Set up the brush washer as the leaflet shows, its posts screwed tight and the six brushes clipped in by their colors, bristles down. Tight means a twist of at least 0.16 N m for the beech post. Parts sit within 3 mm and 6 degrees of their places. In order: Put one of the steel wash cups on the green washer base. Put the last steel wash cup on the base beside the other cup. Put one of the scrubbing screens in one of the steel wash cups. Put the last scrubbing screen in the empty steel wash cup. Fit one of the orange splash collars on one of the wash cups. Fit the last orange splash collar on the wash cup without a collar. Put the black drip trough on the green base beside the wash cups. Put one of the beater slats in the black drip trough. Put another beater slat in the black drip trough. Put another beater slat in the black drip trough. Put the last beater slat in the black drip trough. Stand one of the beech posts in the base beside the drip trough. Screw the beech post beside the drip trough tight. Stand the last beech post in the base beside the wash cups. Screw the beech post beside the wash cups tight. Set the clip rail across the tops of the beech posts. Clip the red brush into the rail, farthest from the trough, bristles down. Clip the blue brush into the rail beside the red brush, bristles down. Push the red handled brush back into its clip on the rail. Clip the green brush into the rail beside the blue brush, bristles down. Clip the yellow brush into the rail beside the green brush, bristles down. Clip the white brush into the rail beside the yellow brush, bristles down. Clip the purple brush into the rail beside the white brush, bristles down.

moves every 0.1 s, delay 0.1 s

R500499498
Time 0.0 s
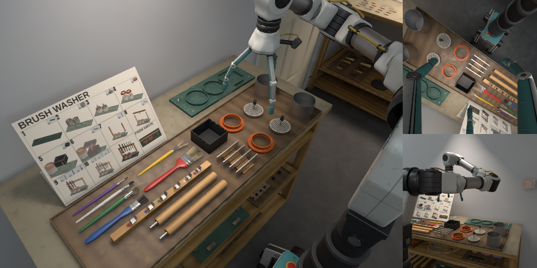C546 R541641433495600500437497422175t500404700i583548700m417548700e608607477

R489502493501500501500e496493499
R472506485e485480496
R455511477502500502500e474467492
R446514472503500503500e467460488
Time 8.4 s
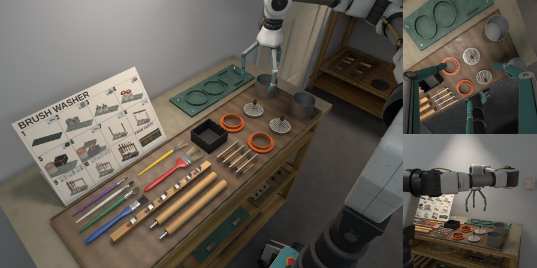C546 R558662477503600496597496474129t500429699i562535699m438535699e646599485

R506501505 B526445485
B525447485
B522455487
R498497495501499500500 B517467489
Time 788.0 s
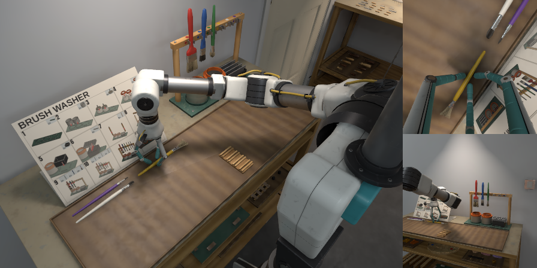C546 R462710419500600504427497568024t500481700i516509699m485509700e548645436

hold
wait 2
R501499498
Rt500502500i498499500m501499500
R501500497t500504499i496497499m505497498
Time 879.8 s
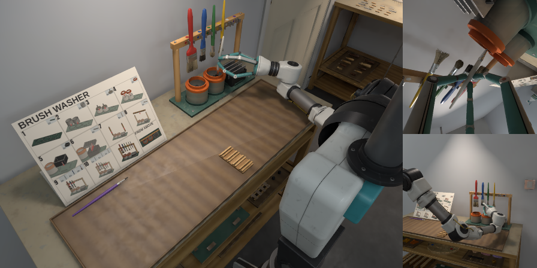C546 R521667517401488509489516402015t500486699i512507699m489507699e619674421

R499512497502501500500
R499510497502501500500
R500507497
hold
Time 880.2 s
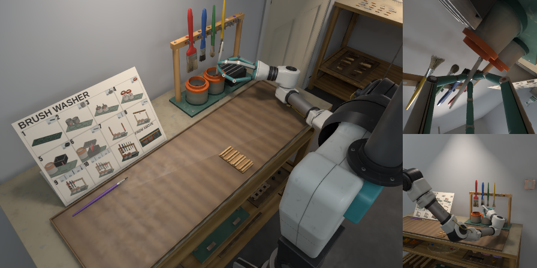C546 R521672516401487510488518402015t500486699i512507699m489507699e617675420

hold
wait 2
R500500498
R500501498
R500504498501500501500
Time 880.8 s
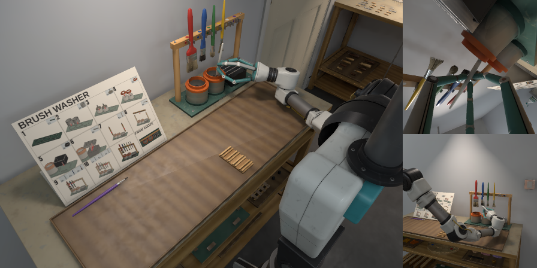C546 R521673516401487510488519402015t500486699i512507699m489507699e616676420

R500505497
R500506497
R500506497
R500506498
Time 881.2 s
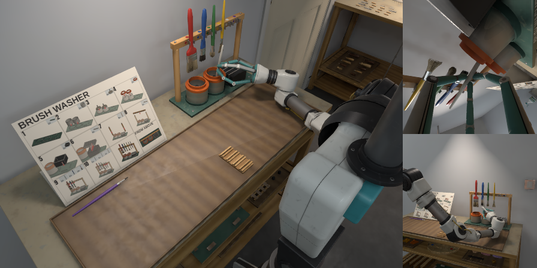C546 R521675516401486509488519403015t500486699i512507699m489507699e615676420

R499506498
R499505498501499500500
R499504498
R499502499
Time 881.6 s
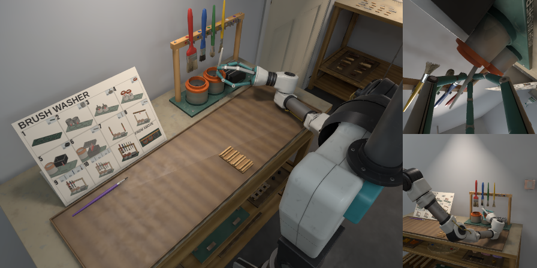C546 R520677516401486509488520403015t500486699i512507699m489507699e614676420

R500502499
R500501499
R500501498
R499500498
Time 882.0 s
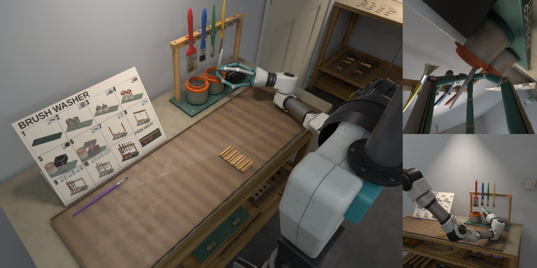C546 R520678516401486508489520403015t500486699i512507699m489507699e613676420

hold
hold
Rt500501500i500499500
Rt500501500i500499500m500499500
R500498499t500499500i501500500m499500500
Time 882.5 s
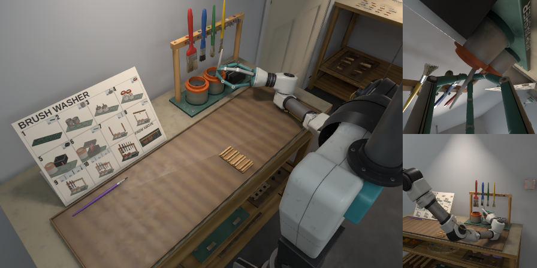C546 R520679516401486509489520403015t500486699i512507699m489507699e613676420

R500497499t500499500i502501500m498501500
R500496499t500500499i501500500m499500500
R500495499t500499500i501501500m499501500
R501493498t500496500i503502500m497502500
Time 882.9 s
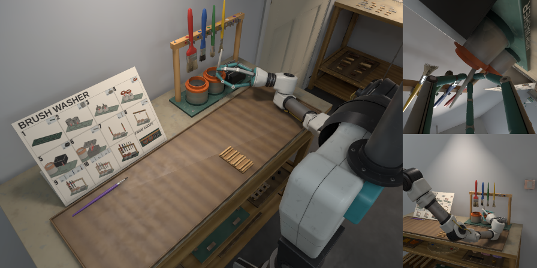C546 R520679516401486508489520403018t500484699i514508699m488507699e613676420

R501492496
R501491496m496502500
R501492496t500499500i502501500
Rm498501500
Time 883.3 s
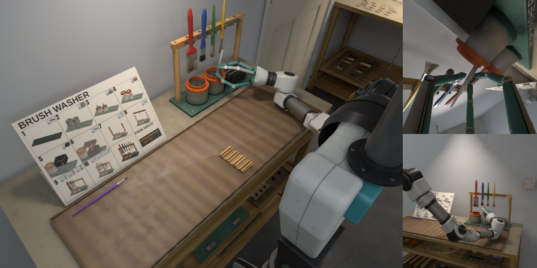C546 R520677515401486509489520403025t500480699i516510699m485509699e614676420

R500495498t500499501
Rm499500501
hold
R500498498
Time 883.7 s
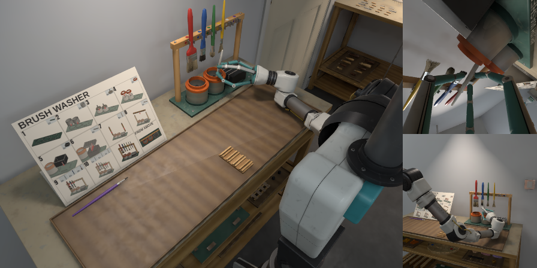C546 R521676515401486509489520403028t500479700i518511699m483510699e615676420

hold
Rt500499500i501500501m499501500
R500498498500501499500t500497500i503501501m498502500
R500497498500501497500t500499500i501500501m499501500
R501496497499501493500t500497500i503502500m497502500
R501494497498502490500
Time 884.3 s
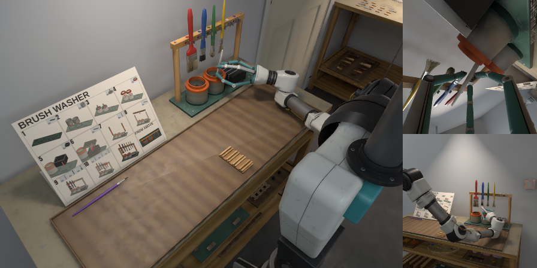C546 R520676515401488509488520403032t500477700i520511700m481511700e616676419

R501493496498502486500
R500491496497503483500
R499490496497503481500
R499489496497504480500e534472513
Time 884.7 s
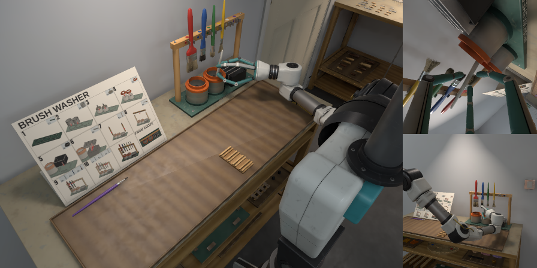C546 R520675515401503512489519402037t500475700i522513700m478513700e624673420

R499489497497504480500
R498489497497504479500
R498489497497503479500
R498489497497503479500
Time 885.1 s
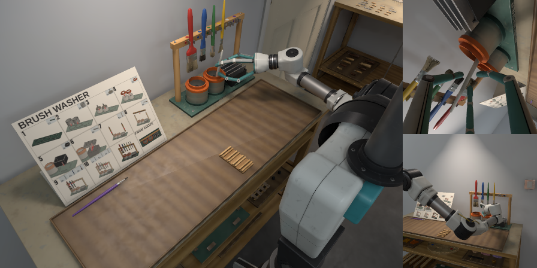C546 R520674515405526516489518402037t500475700i522513700m478513700e635663424

R498489497497503479500
R498490498497503479500
R498491499497503479500
R498493499497503479500
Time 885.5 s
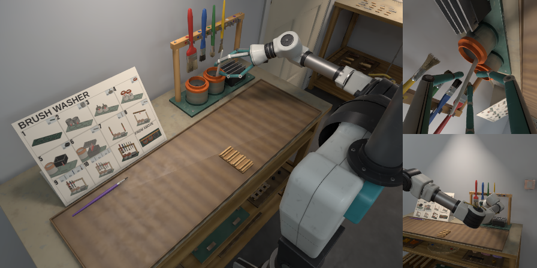C546 R519672514414547518490518402037t500475700i522513700m478513700e642646433

R498494500497502479500
R498494501497501479500
R498494501497499479500
R498493501498498479500
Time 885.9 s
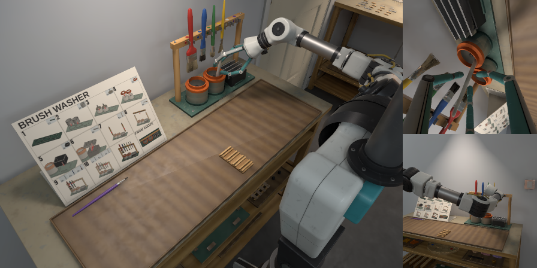C546 R519672515427566518492517402037t500475700i522513700m478513700e639634441

R497494500499497478500
R496494500499497478500
R495495500499497478500
R495494500500497478500t500501500i498499500m501499500
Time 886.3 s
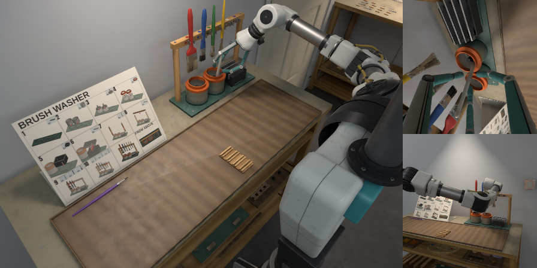C546 R519673515444581514499517401037t500475700i522513700m478513700e629630448

R495494499500497479500
R496495499501498479500t500503500m502498500
R495496499501499479500t500504499i497498499m504497499
R496496499501499480500t500505499i496497499m505497499
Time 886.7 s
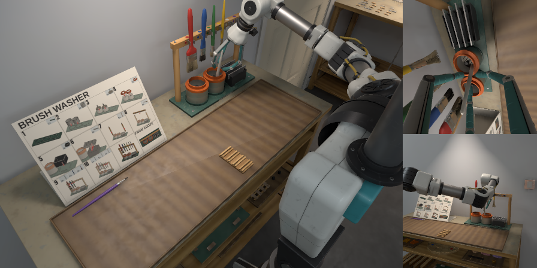C546 R518673516463592513506516401033t500477700i520512700m480511700e616627453

R496496499501500482500t500503500i497498500m503499500
R497497498501500485500t500503499i497498499m503498499
R498497498501501488500t500500501i500500501m500501500
R498497498501501492500t500499500m499500500
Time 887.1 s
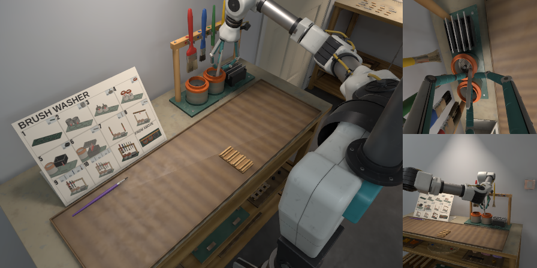C546 R518673516482597514509516402023t500482699i516509699m484509699e605624456

R499497498501501495500i501501501m499501501
hold
hold
hold
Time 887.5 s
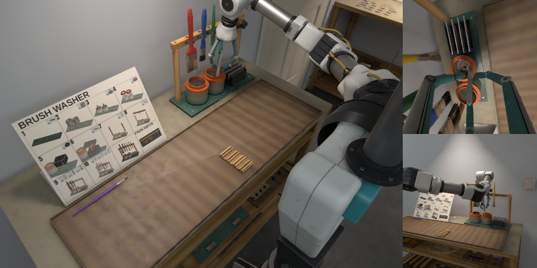C546 R518673516487598515509516402026t500480699i517510700m483510700e601622457

Ri499499499m501499499
R500499499t500504499i493496498m506496498
R500498499t500502500i498499500m502499500
Rt500504501i498499501m502499501
Rt500503499i497498499m503498499
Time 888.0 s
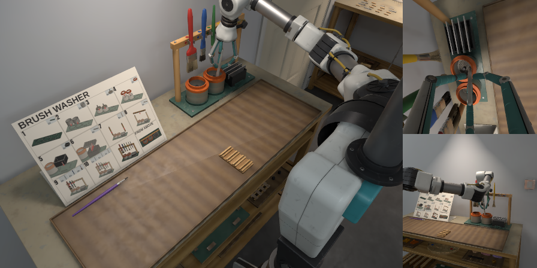C546 R518673516488598515509516402019t500483699i513508699m487508699e601622457

Rt500501500i499500500m501499500
Rt500501500
Ri500500501m500500501
Rt500504500i497498500m503498500
Rt500505500m504498500
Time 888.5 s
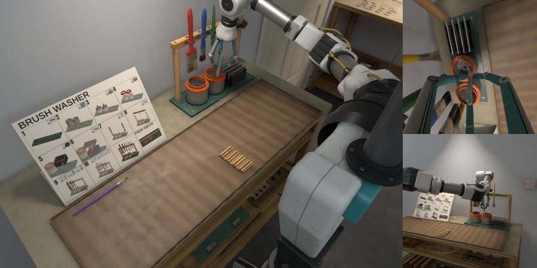C546 R518673516488598515509516402015t500486699i512507699m488507699e601622457

Ri496498500m504498500
Rt500502499i497498499m503498499
Rt500505498i492495497m508495497
Rt500507497i489494495m511494495
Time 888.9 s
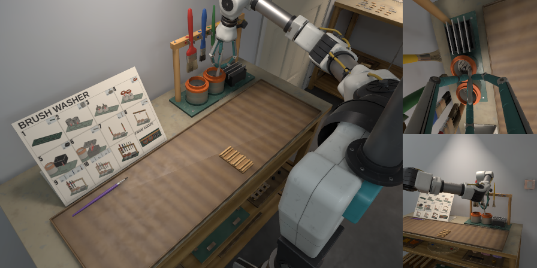C546 R518673516487598515509516402008t500490699i509505699m491505699e601622457

Rm510495496
Rt500508497i490495496m510495496
Rt500507498
hold
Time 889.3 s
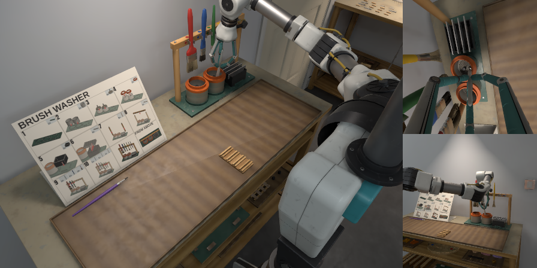C546 R518673516488598515509516402005t500491698i508505699m492504699e601622457

hold
Rt500503499i495497498m505497498
Rt500500499i500500501m500500501
Rt500499500i501501500m499501500
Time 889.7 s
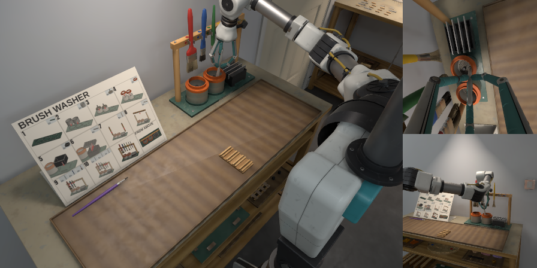C546 R518673516488598515509516402006t500490699i508505699m491504699e601622457

Rt500499500i501501500m499501500
Rt500498500i502501499m498501499
Rt500498500
Ri502501500m498501500
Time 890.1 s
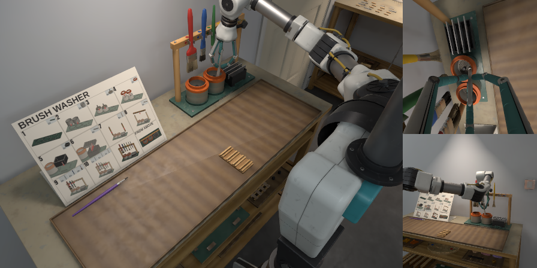C546 R518673516488598515509516402011t500488698i510506699m489506699e601622457

Rt500498501i502501501
R500498498502500499500t500498501m498501501
R499498497504501499500
R499499496507501498500t500499500i501501500m499501500
R499499496510501498500t500499500
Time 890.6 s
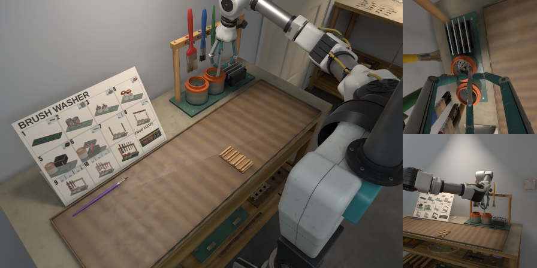C546 R518672516488598516509518402016t500486699i512507699m487507700e601622457

R500498495511501498500
R500497495511501498500
R500497496508501499500
R500498497505501499500
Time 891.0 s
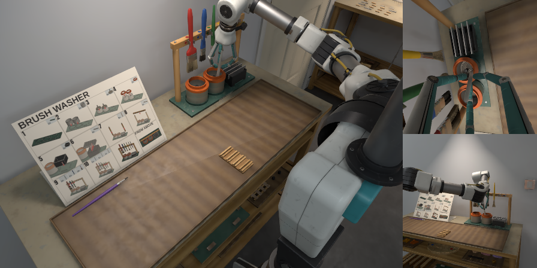C546 R518672516490596527508528404017t500485699i513508699m487507699e604623456

hold
hold
R499498498t500505500i496497500m504498500
hold
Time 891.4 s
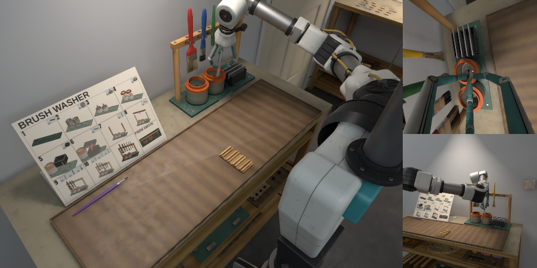C546 R518672516491595531508532406017t500485699i513508699m487507699e604623456

Rt500505500i496497500m504498500
Ri498499499m502499499
Rt500506498i493496497m507496497
Rt500508496i489494495m511494495
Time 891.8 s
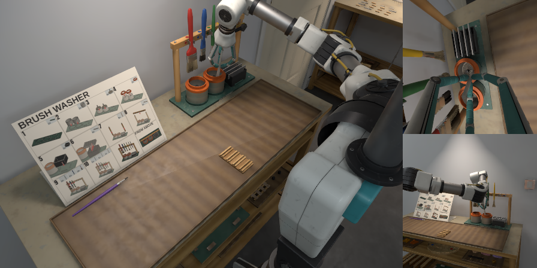C546 R518672516491595531508532406008t500490700i509505699m490506699e604623456

Rt500508497
Rm511494496
hold
hold
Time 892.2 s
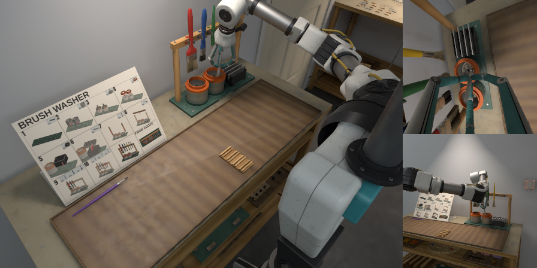C546 R518672516491595531508532406005t500492698i508504698m491505698e604623456

R501495499
R501491499
R502484498
R502478497500499500500
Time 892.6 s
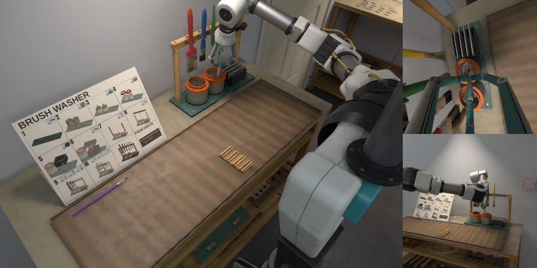C546 R518671516491595531508532406005t500492698i508504698m492505699e604623456

R503472496501496499500
R504468495501492498500
R504467494502486497500
R505468494501482496500
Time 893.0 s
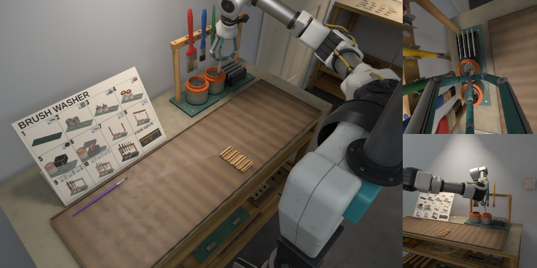C546 R519663515491594532513533406005t500492698i508504698m492505699e605620457

R504470494500479495500
R504472495498478494500
R502474496497478493500
R501476498495479493500
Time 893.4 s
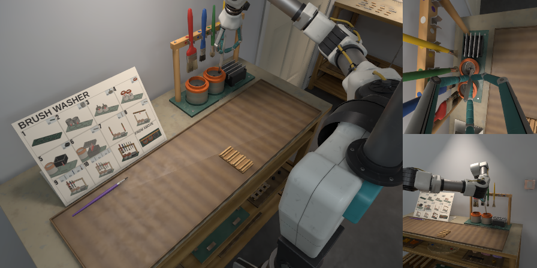C546 R520654513489595529535531412005t500492698i508504698m492505699e606616457

R502477499494479493500
R503477500493479493500i489496497m510493496
R504478501493479494500
R503479500493479494500
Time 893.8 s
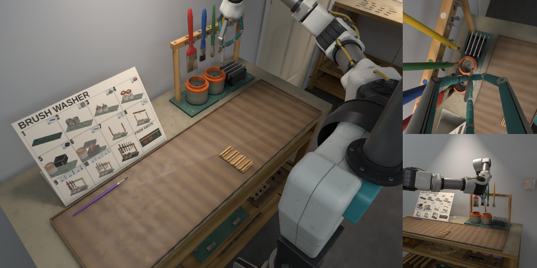C546 R521647512491597520557522421005t500492698i508505699m491505699e603611458

R503481499494479495500
R503481498495480496500
R504483498497482497500e498485501
R504485497498485498500
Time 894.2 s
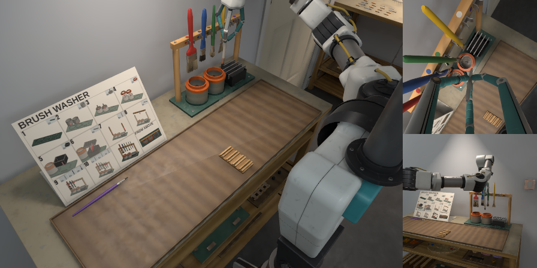C546 R523641512492599512575513435005t500492699i508505699m491505699e599607459

R503488498499488499500
R502491498499491500500
R501494498500494500500
Ri490495496m512494496
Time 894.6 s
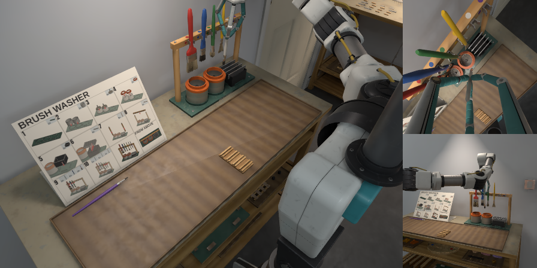C546 R524638512492599509583511445005t500492699i508505699m491505699e599603459

hold
hold
hold
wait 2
R499499497 B500498500
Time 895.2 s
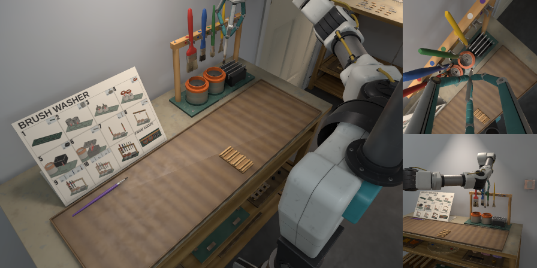C546 R524638511492599509584512447005t500492699i508505699m491505699e600603459

R497499496 B500497500
R496499494 B500495500
R496499494 B500494500
R494498492 B500493500
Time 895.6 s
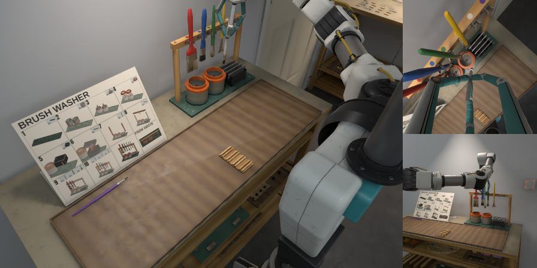C546 R524638512492599509584512447005t500492699i508505699m491505699e600603460

R494499492 B500492500
R492498490 B500491500
R490498489 B500490500
R490498488 B500489500
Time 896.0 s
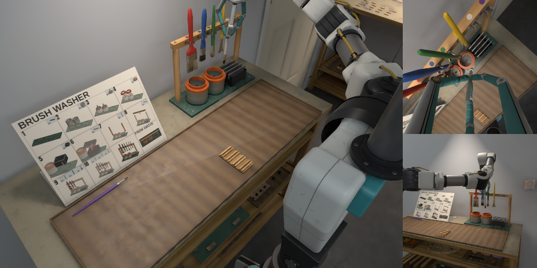C546 R524638512492599509584512447005t500492699i508505699m491505699e602604462

R488499487 B500487500
R488499486 B500486500
R488499486 B500486500
R487499485 B500485500
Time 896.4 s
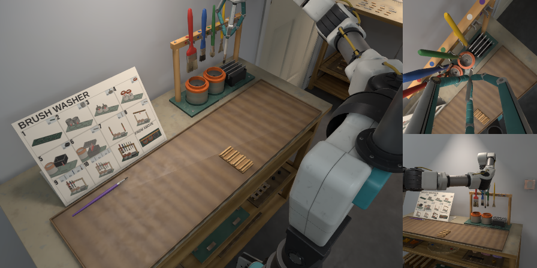C546 R524638512492599509584512447005t500492699i508505699m491505699e603604466

R485498483 B500484500
R484498483 B500484500
R485499483 B500484500
R484498483 B500483500
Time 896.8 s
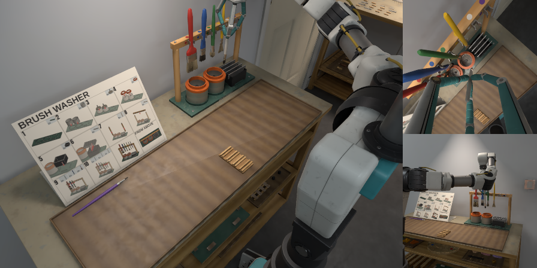C546 R524638512492599509584512447005t500492699i508505699m491505699e605604470

R484498482 B500482500
R484498482 B500482500
R484499482 B500482500
R483499481 B500481500
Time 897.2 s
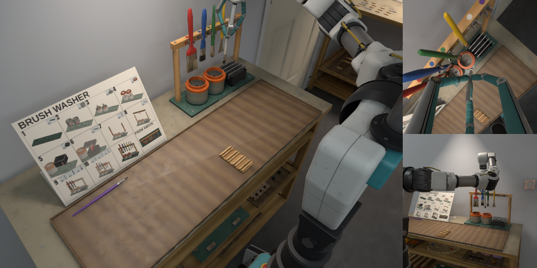C546 R524638512492599509584512447005t500492699i508505699m491505699e607605475

R482499481 B500481500
R483498482 B500482500
R484498482 B500483500
R483498482 B500483501
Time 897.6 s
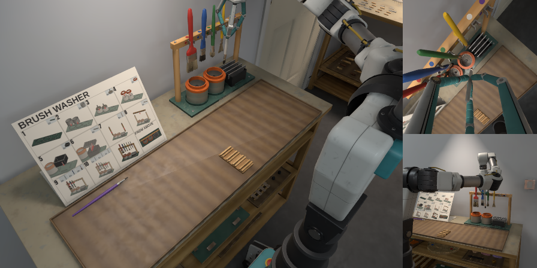C546 R524638512492599509584512447005t500492699i508505699m491505699e608605480

R483498481 B500483501
R484499483 B500483500
R486499483 B500483500
R486499484 B500484500
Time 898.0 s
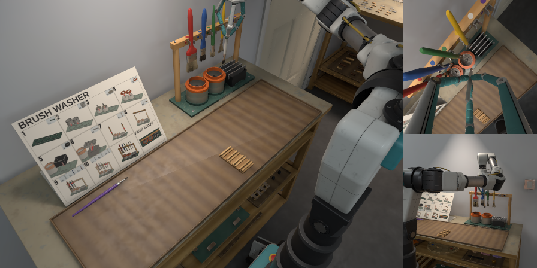C546 R524638511492599509584512447005t500492699i508505699m491505699e609605485

R487499485 B500485500
R487498486t500506498m512495495 B500487500
R487498486 B500487500
R488498486 B500488500
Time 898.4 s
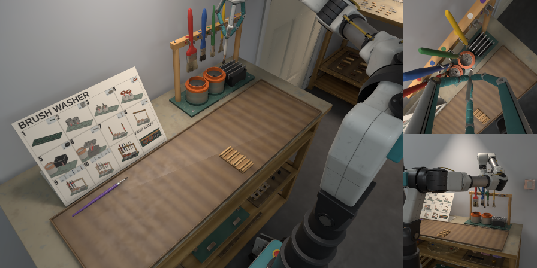C546 R524638511492599509584511447005t500492699i508504699m491505699e610605489

R489498487 B500489500
R491499489 B500490500
R491498490 B500491500
R492498491 B500492500
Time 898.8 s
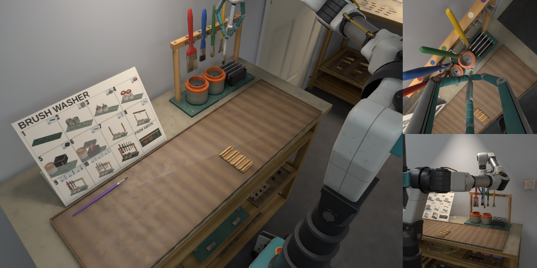C546 R524638511492599509584511447005t500492699i508504699m492505699e610605492

R494498492 B500494500
R495498493 B500495500
R496499494 B500496500
R497499495
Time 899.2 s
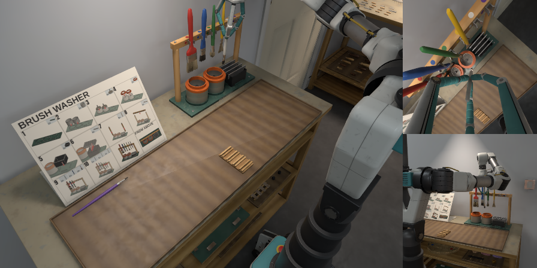C546 R523638511492599509584512447005t500492699i508504699m492505699e610605493

R498499496
hold
hold
hold
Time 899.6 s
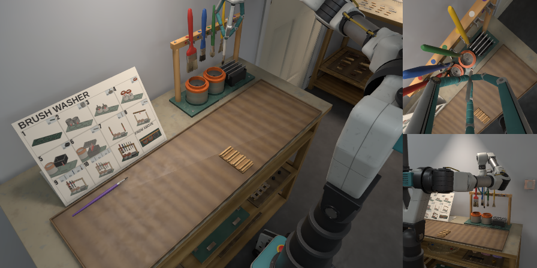C546 R523638510492599509584512447005t500492699i508504699m492505699e610605494

hold
R504498500
R507498502e510496502
R513497506e517491503
R517496509e522487504
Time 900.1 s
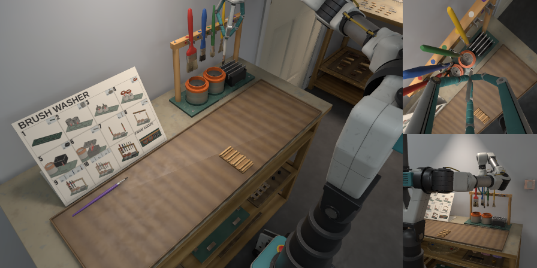C546 R524638511492599509584511447005t500492699i508504699m492505699e610605494

R521496513499500499500m512493495e525485504
R524497517498500499500e525484503
R526497522497500499500e525482502
R526497525496500499500e524481501
